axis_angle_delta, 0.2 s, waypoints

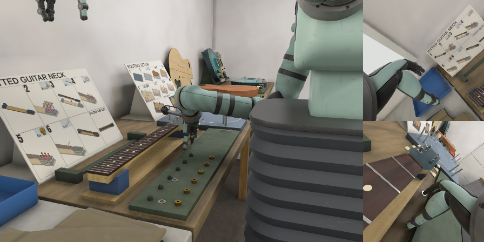R 392 -196 -3, 9 5 -100, 0 -100 -5, 53, tips 12 -7 104, 13 79 106, 5 37 62. L 501 255 389, 0 0 -100, -100 0 0, 70, tips 12 2 105, 18 -80 105, 3 -81 105. Base. Camera 77 774 329, 32 -92 -24, -94 -33 0

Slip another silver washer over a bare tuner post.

right position: 0.2 0.9 0.0; rotation: 0.65 0.76 0.09 0.2; gripper: 5.1; thumb: 0.0 0.1 0.1; index: 0.0 -0.5 0.1; middle: 0.0 0.0 0.0
left position: 0.0 0.0 0.0; thumb: 0.0 0.0 0.0; index: 0.0 0.0 0.0; middle: 0.0 0.0 0.0
base: 0.0 0.0 0.0
